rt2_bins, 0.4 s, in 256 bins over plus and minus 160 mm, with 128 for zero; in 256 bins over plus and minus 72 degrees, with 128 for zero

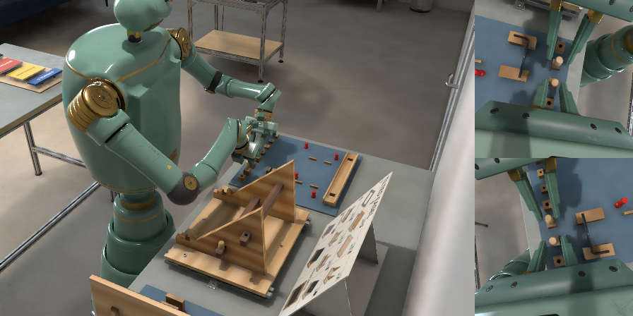R 351 158 57, 6 50 -87, 99 -11 0, 28. L 358 223 57, -6 -49 -87, -99 11 0, 22. Base. Camera 753 -1193 1037, -25 79 -56, 95 32 2

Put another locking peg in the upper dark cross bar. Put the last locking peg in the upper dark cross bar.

0 128 130 122 128 128 128 203 128 126 122 128 128 128 203 128 128 128
